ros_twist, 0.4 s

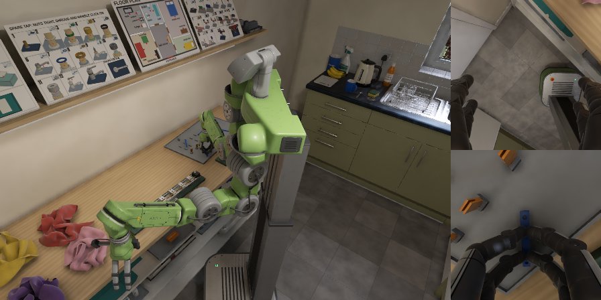R 225 -559 887, 0 0 -100, -98 -18 0, 0, tips 18 -5 145, 18 7 146, -18 8 146, -18 -8 146. L 480 421 1146, 0 0 -100, 0 -100 0, 126, tips 18 74 147, 18 -74 147, -18 -74 147, -18 74 147. Base. Camera 225 993 2068, -6 -80 -60, -100 4 5

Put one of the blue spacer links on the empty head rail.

right_twist: {linear: {x: 0.061, y: 0.050, z: 0.080}, angular: {x: -0.01, y: 0.00, z: -0.19}}
right_gripper: {position: 0.000}
right_thumb: {thumb_x: 0.000, thumb_y: 0.011, thumb_z: -0.007}
right_index: {index_x: 0.000, index_y: -0.012, index_z: -0.005}
right_middle: {middle_x: 0.000, middle_y: -0.013, middle_z: -0.005}
right_ring: {ring_x: 0.000, ring_y: 0.012, ring_z: -0.007}
left_twist: {linear: {x: 0.000, y: -0.001, z: 0.000}, angular: {x: 0.00, y: 0.00, z: 0.00}}
left_gripper: {position: 0.126}
left_thumb: {thumb_x: 0.000, thumb_y: 0.000, thumb_z: 0.000}
left_index: {index_x: 0.000, index_y: 0.000, index_z: 0.000}
left_middle: {middle_x: 0.000, middle_y: 0.000, middle_z: 0.000}
left_ring: {ring_x: 0.000, ring_y: 0.000, ring_z: 0.000}
cmd_vel: {linear: {x: 0.000, y: 0.000}, angular: {z: 0.000}}
